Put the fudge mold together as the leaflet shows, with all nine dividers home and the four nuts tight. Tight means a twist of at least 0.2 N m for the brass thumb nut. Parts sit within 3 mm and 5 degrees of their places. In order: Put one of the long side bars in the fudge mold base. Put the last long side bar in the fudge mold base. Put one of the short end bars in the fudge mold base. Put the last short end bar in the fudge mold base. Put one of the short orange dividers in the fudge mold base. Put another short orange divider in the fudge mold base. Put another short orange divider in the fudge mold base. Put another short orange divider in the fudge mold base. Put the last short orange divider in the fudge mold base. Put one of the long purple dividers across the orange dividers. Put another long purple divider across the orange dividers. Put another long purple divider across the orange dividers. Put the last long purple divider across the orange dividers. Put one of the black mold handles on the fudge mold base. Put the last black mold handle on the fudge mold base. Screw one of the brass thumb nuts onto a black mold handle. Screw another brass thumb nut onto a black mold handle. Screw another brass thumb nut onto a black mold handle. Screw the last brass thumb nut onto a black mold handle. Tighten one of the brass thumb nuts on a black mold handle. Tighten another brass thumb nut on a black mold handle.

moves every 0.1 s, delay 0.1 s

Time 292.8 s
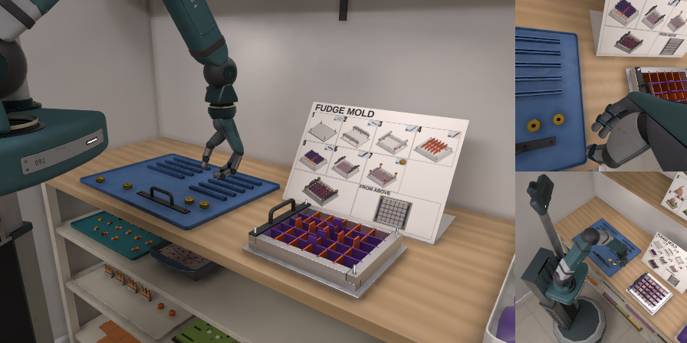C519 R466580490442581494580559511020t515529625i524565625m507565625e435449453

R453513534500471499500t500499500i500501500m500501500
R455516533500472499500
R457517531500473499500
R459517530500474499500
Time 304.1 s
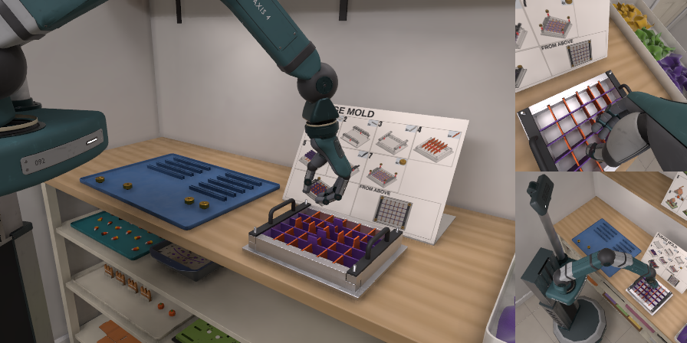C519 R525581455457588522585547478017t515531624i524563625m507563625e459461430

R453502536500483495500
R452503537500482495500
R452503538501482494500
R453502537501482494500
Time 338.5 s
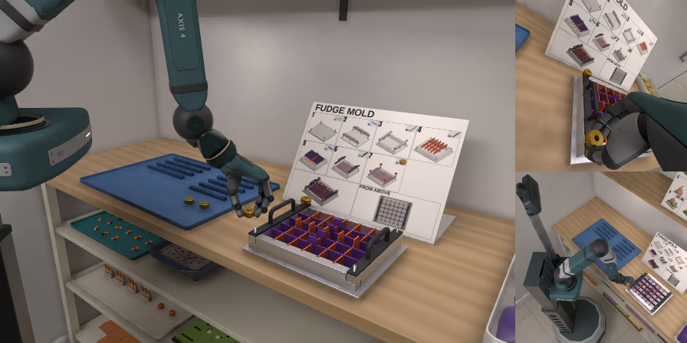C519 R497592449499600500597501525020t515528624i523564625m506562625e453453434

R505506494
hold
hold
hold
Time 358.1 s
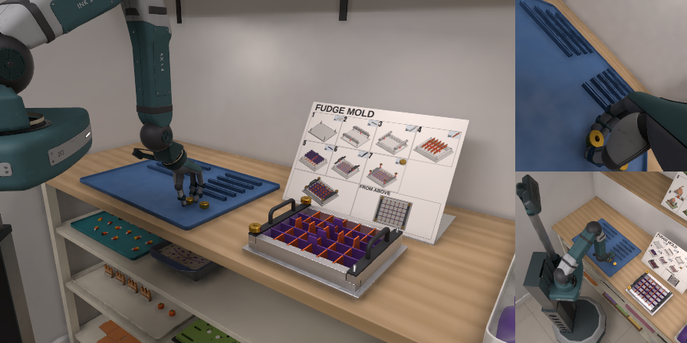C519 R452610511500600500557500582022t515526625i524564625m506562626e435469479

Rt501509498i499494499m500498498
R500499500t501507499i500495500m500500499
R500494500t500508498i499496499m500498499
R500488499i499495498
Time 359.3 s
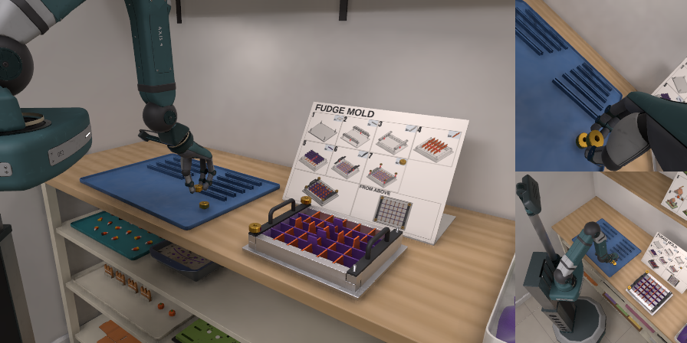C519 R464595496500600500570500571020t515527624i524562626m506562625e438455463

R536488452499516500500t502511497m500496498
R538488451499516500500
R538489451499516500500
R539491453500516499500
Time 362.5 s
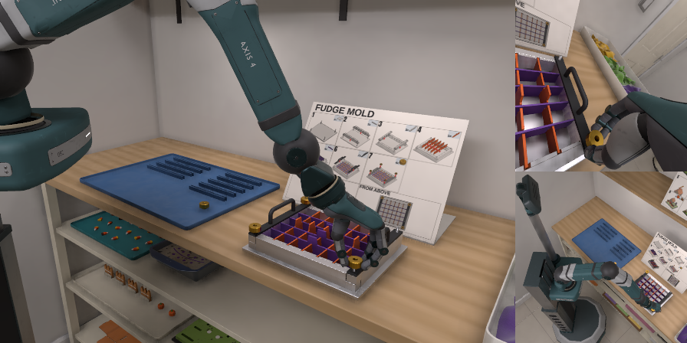C519 R544597410500600501600500491020t515527625i524562626m507562625e468470412

hold
R500502500500501501500
R500504500501501501500
hold
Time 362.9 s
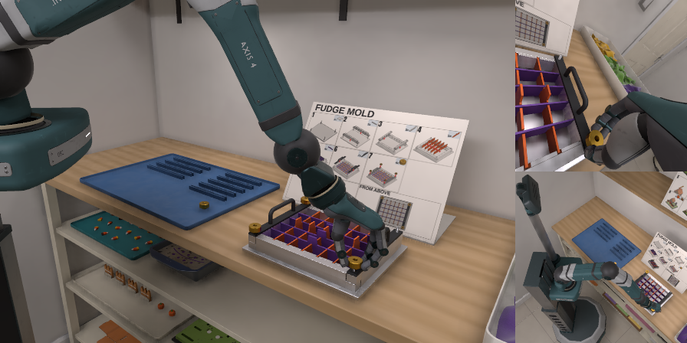C519 R544598410499600502599501490020t515527625i524562626m507562625e468471412

hold
hold
R499501500499498500500t501508498i499494498
R499501501498497499500t500503500i500498500m500499500
R500502508499497500500t500499500i500501500m500501500
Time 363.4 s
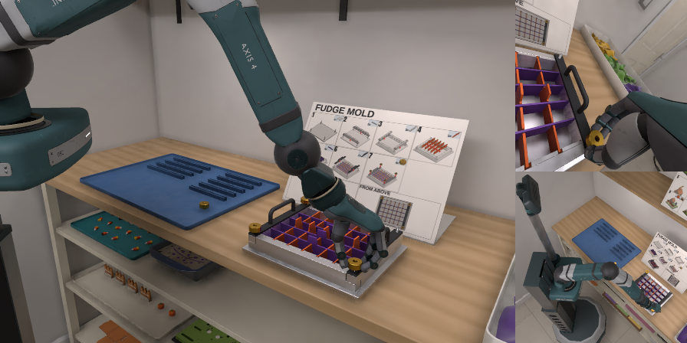C519 R544598410500600501600500491020t515527625i524563626m507562625e468471412

R499502514499497500500t500497500i500503500m500503500
R494501514500497500500t501497500m500503500
R489500508t500498500i500503500m500501499
R491500495500501500500
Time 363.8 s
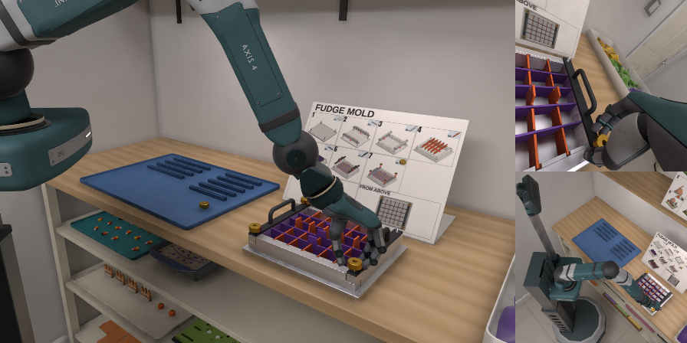C519 R542598414500600500600500495028t515524625i524565626m507569627e468470414

R495501485500503500500m500495498
R495500479500504501500m499491498
R495500478500504501500m499489497
R505500482500503501500m499489497
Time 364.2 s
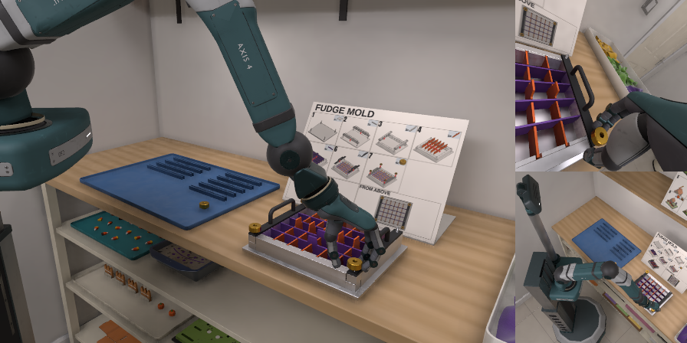C519 R541598409500600500600500492033t515524625i525573627m507570627e467469411

R517501490i498490498
R516501504500499500500i498491498m500501500
R508500515500497500500t500502500i499499500m500504501
R504498520500496499500i500502500
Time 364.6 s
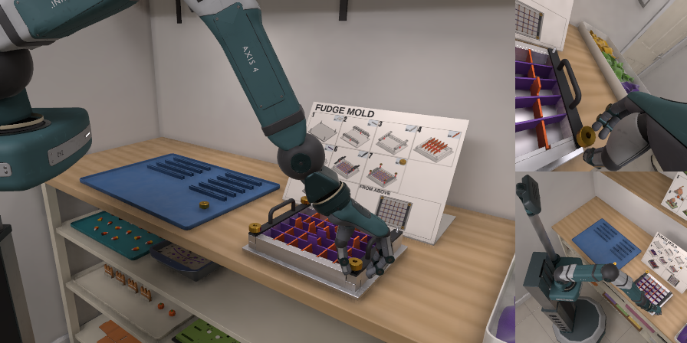C519 R545599408499600500600501491026t513523625i523564625m506563624e469472411

R503498520500496499500t504505500m500503501
R493499515t506508499
R481500507t505509498
R483500494500502500500t502504499
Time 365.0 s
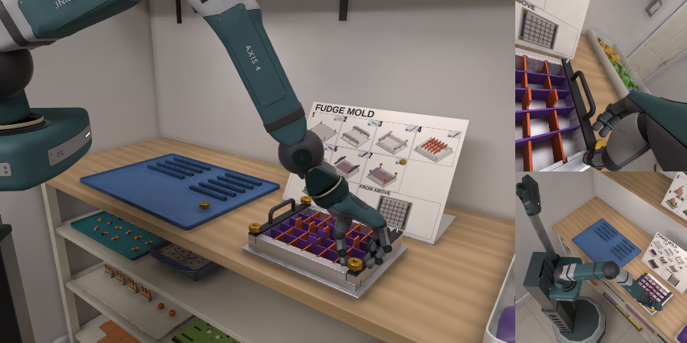C519 R544598414500600500600500495026t515526625i524567625m507567625e468470414

R492500483500503500500t499500500
R495500478500504501500m499492498
R495500478500504501500t499498500i500499500m499490497
R506500483500503501500m499491497
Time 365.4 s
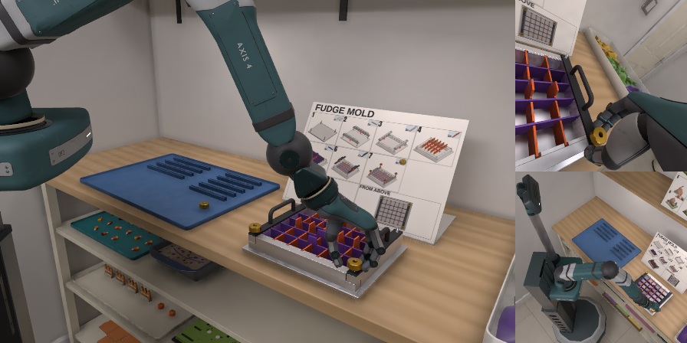C519 R541598409500600500600500492030t515527624i525574626m507570626e467469411

R518500492i498490499m500497499
R517500505500499500500i499493499m500501501
R507501516500497500500i500499500m500503501
R503500521500496500500t501501500
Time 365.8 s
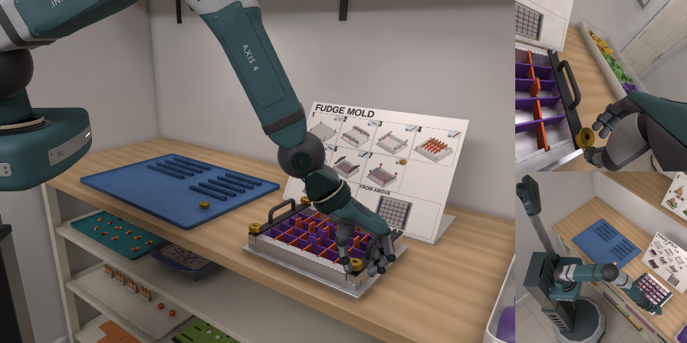C519 R546598407500600500600500491026t512524624i523565625m506565625e469472411

R503500523500496499500t506504500
R494500517t507508500
R482501506t506509499
R483500492500502500500t501503500
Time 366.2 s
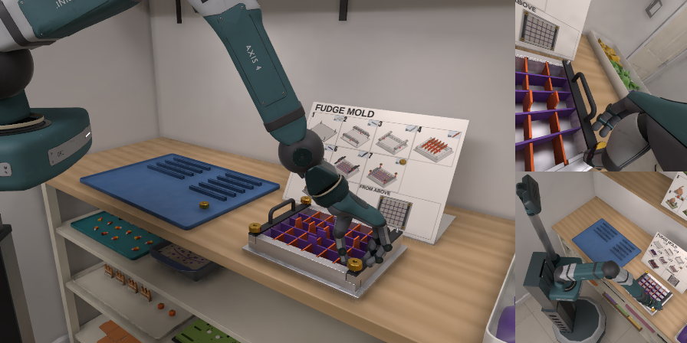C519 R544598415500600500600500496025t516526624i524566625m506567625e468470414

R492500483500503500500t499500500
R495501478500504501500m499494498
R495501477500504501500t499499500m499491498
R505501482500503501500m500491498
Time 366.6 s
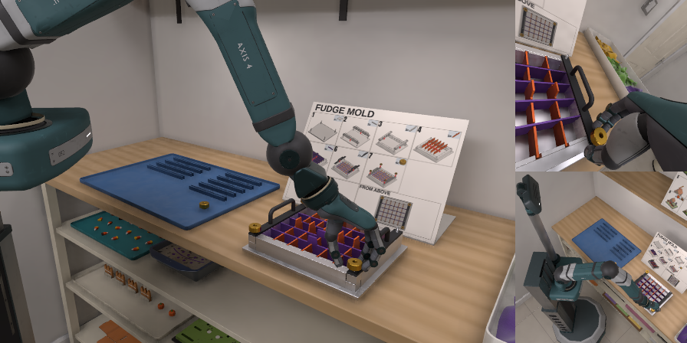C519 R541598409501600500600499492029t516528624i525573626m506570626e467469411

R517501491i498491499m500497500
R517501505500499500500i498493498m500501500
R508500516500497500500i500498500
R504499521500496500500i500501500
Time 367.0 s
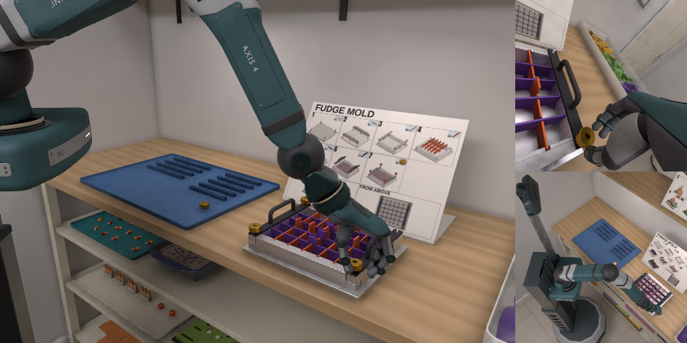C519 R546598407500600500600500491025t511525624i523565625m506566625e469472411

R503499522500496500500
R493500517t508508499
R482500507t506509499
R483499493500502499500t502504500
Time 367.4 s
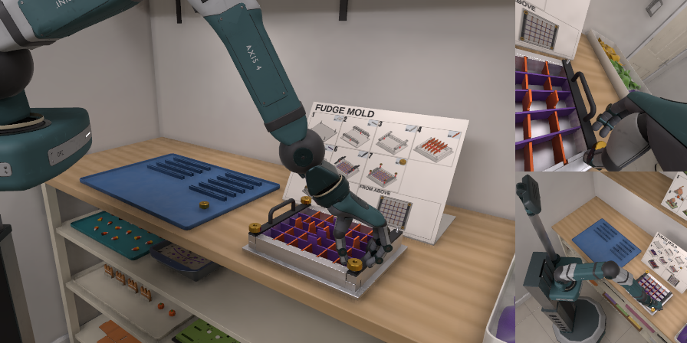C519 R544598415499600500600501495025t516526624i524567625m506567625e468470414

R492499482500503500500t499500500
R495500477500504501500
R495500478500504501500m499491498
R505500484500503500500t499499500i499495499m500492498
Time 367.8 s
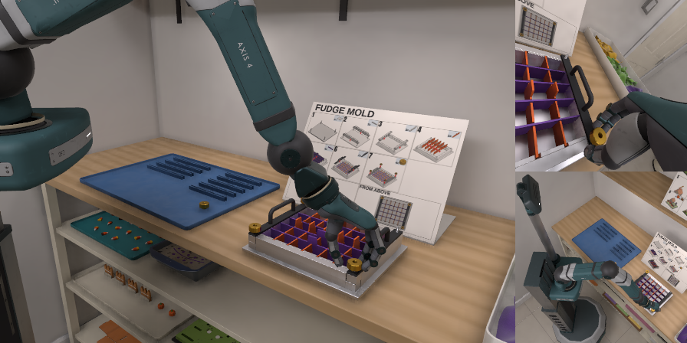C519 R541598409500600500600500492029t516528624i525573626m506570626e467469411

R517501492i498491499m500497500
R516501505500499500500i499492498m500501500
R507502515500497500500i500498500
R503500521500496500500i500501500
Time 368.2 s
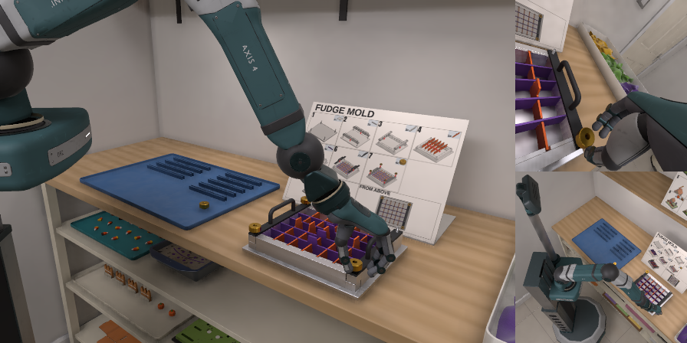C519 R545598408500600500600500491025t511525624i524565625m506566625e469472411

R503500523500496500500t506503500
R493501517t508507500
R482501506t506508499
R483499492500501500500t501503500
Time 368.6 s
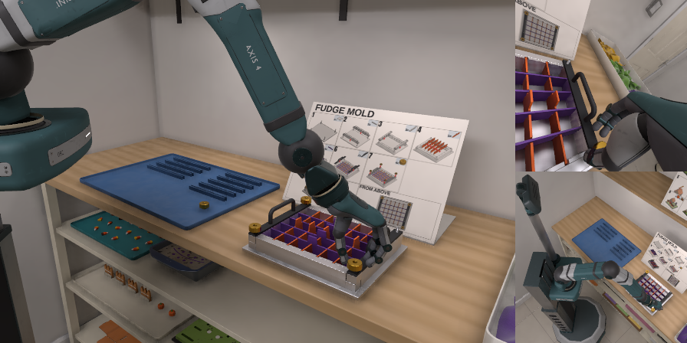C519 R543599415500600500600500495025t516526624i524567625m506567625e468470414

R493500482500503500500t499500500m500499500
R495502477500505500500m499493499
R495502478500504501500m499490498
R505501484500503501500t499499500m500491498
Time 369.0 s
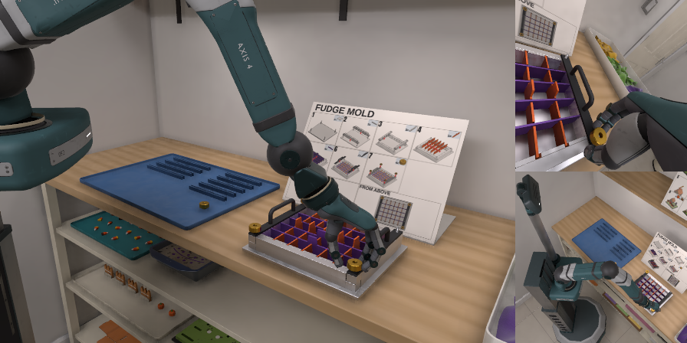C519 R541598409501600500600499491029t516528624i525574626m506570626e467469411

R517500492i498490499m500497499
R516499505500499500500i499492499m500501500
R508499515500497500500i500498500
R504499521500496500500i500501500
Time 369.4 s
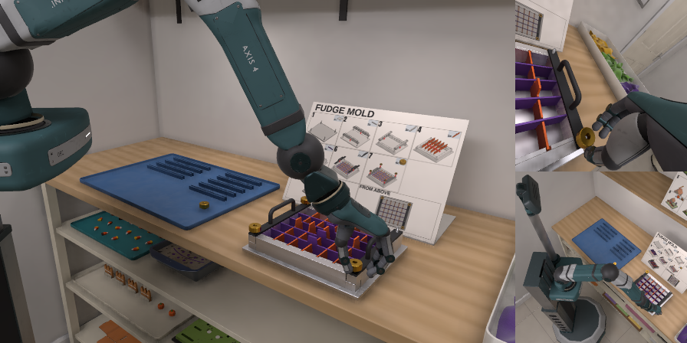C519 R545598408500600500600500491025t511525624i523565625m506565625e469472411

R503500522500496500500t506504500m500501500
R493500516500497499500t507508499
R481499506t505509499
R483499493500501500500t501503499
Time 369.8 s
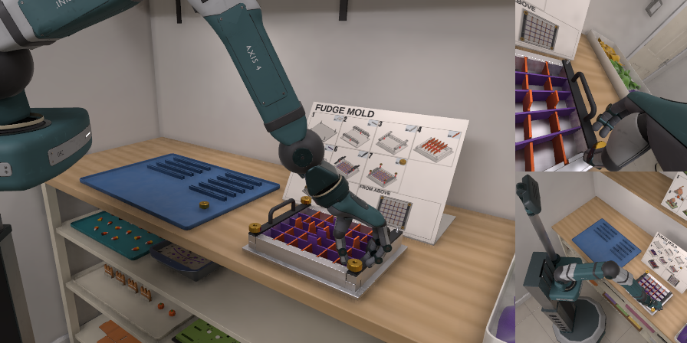C519 R544598415500600500600500496025t516527624i523566625m506567625e468470414

R493500483500503500500t499500500m500499500
R496502478500505501500t498498500m499493498
R496501477500505501500m499490498
R505501483m499491498
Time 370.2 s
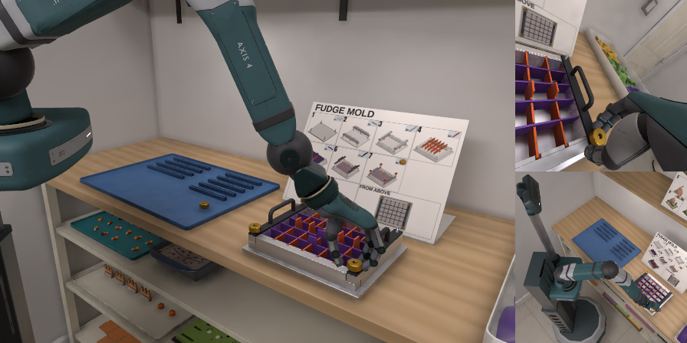C519 R541598409501600500600499491029t515528624i525573626m506570626e467469411

R517501490i499492499m500497500
R516500496i499493499m500501500
Ri500499500
R501499499m500502500
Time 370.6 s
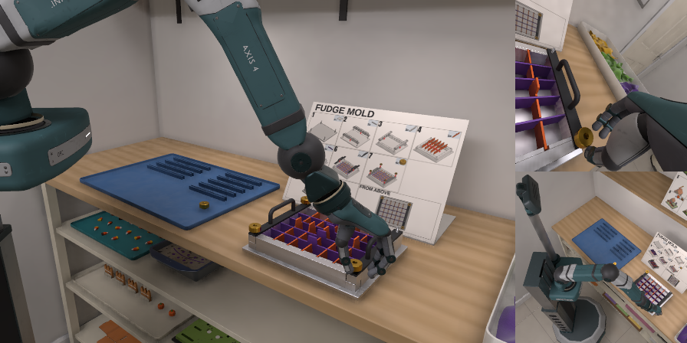C519 R546598406500600500599500490024t515526624i524565625m506565625e468472410

hold
R500500501500500500500
R500501509500499500500
R501501517500497500500
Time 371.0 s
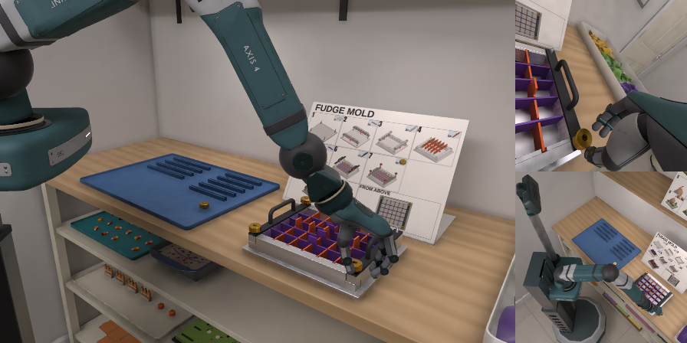C519 R546598406500600500599500490025t514526624i524566625m506566625e469472410

R503501522500496500500
R503501522500496500500t507503501
R493501516t510508500
R482500507t508510499
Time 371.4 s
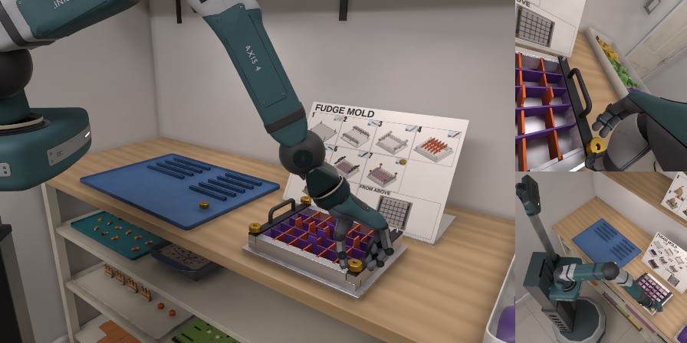C519 R546598414500600500600500495030t513522625i524566625m506566625e469471414

R483500493500502499500t502504499
R492500483500503500500t499500500
R494502478500504501500t497498500
R494501478500504501500m499491498
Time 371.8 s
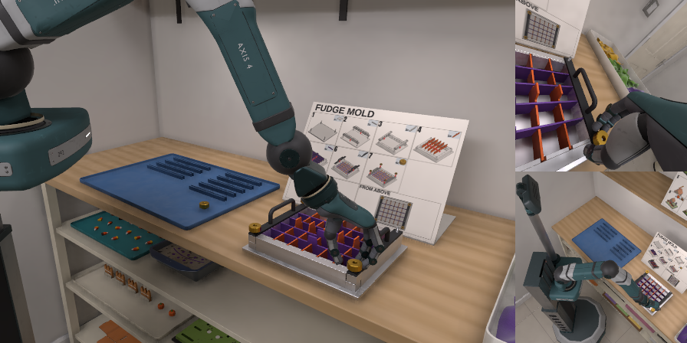C519 R541598411501600500600499493028t517528624i524569626m507573627e467469412

R504501483m500492498
R516501491i498490498m500497499
R517500504500499500500i499492498m500501500
R508499515500497500500i500499500
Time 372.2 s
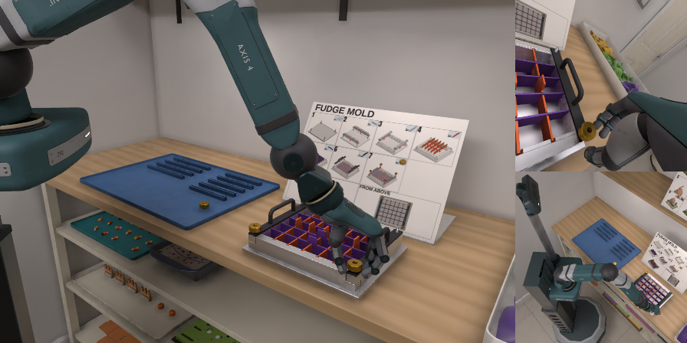C519 R545598406500600500599500490024t515527624i524566625m506564624e469472410

R503498521500496500500
R502498522500496500500t505503501
R493500516t507507500i500501500
R482501506t506509500
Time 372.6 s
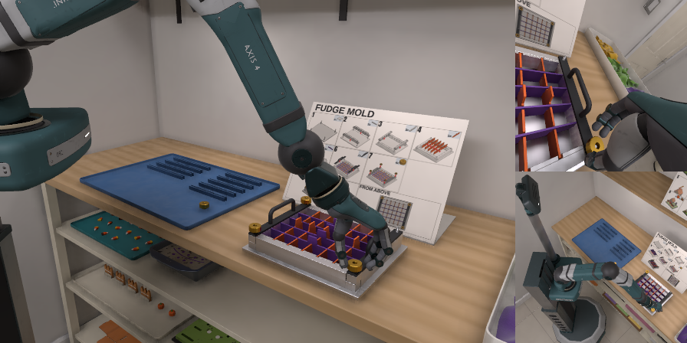C519 R545598414500600500600500495029t513523625i524566625m506566625e468471414

R483500493500502500500t502503499
R493500483500503500500t499500500
R495501478500504500500m500492498
R495501478500504500500m499490498
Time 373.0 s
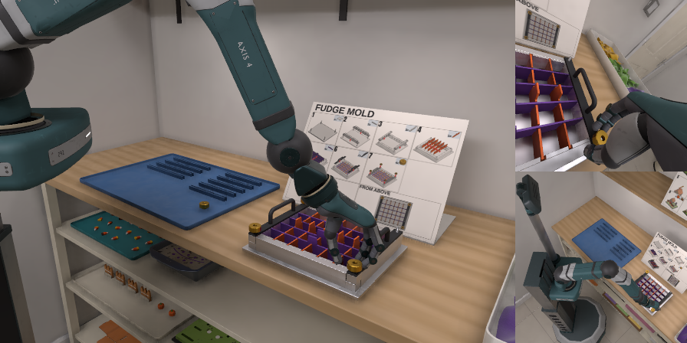C519 R541598411501600500600499493028t516528624i525570626m507573626e467469412

R505501483500503501500i499494499m500492498
R518501491i498490499m500498500
R517500504500499500500i498492499m500501501
R507500515500497500500i500499500m500502501
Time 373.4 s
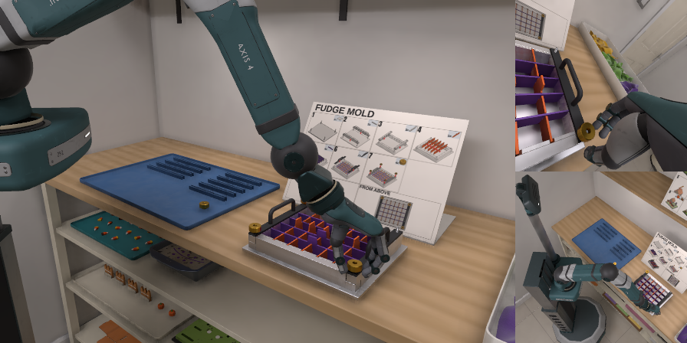C519 R545598406500600500599500490023t515527625i524566625m506565625e468472410

R503499521500496500500m500502500
R503500521500496500500t506502500i501502500
R494500516t509506499
R483500507t508509498i500501500
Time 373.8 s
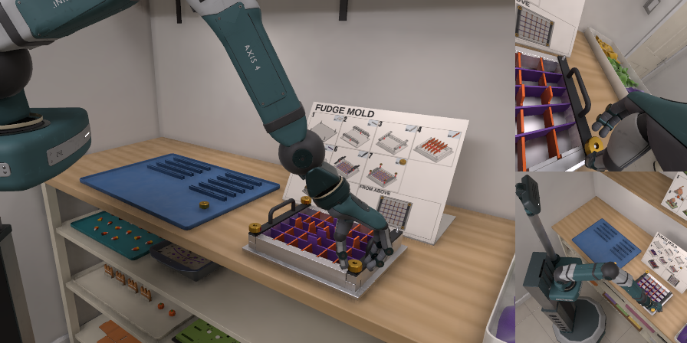C519 R546598413500600500600500495030t513521625i524566625m506567625e469471414

R484500494500502499500t502505499
R492500484500503500500t499501500
R495502479500504501500t498499501m499494499
R496502479500504501500m499491498
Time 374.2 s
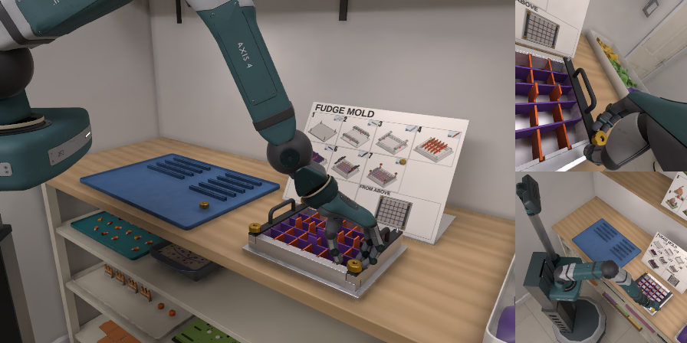C519 R541598411500600500600499493028t517528624i525569626m507573627e467469412

R506502484t499499500m499493498
R517501491i498491499m500498500
R515500504500499500500i498494499m500501500
R507500515500497500500i499499500
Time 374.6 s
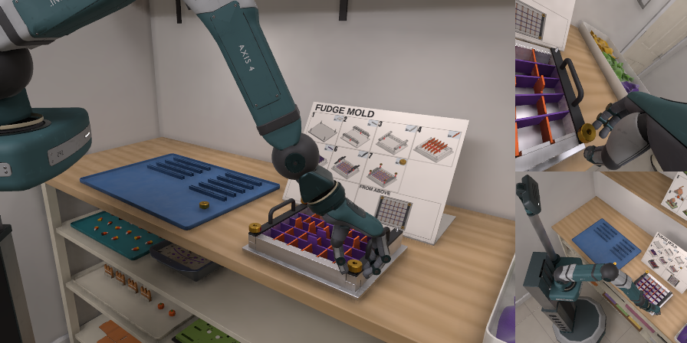C519 R545598406500600500600500490024t515527624i524566625m506565625e469472410

R503499521500496499500i500501500
R503499523500496499500t507502500
R493499518t511506500
R483499508t510510499
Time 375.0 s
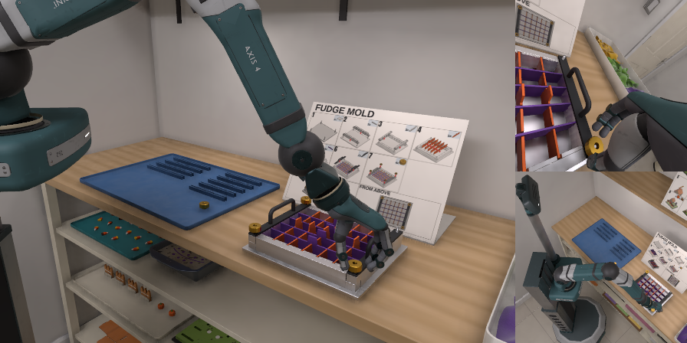C519 R546598414500600500600500496030t512521625i524566625m506566625e469471414

R483499493500502500500t503504500
R493499482500504501500t499500500
R495501477500505501500
R495501478500504501500m499491498
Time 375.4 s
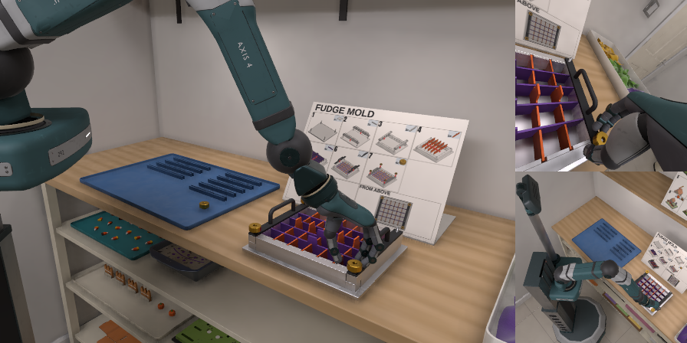C519 R541598411500600500600500493028t517528624i524568626m507573627e467469412

R505501483500503500500m500492498
R517501490i498491498m500496499
R516500504500499500500i498493498m500501500
R508500515500497500500i500499500
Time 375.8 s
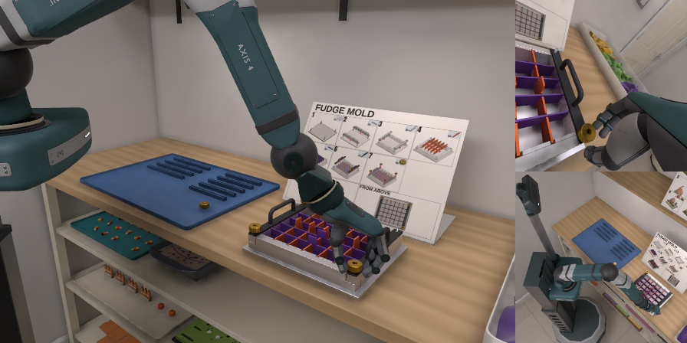C519 R545598406500600500599500489024t515527624i524566625m506565625e469472410

R504499521500496500500
R504500523500496500500
R499500516t510507500
R493499506t508509499i500501500
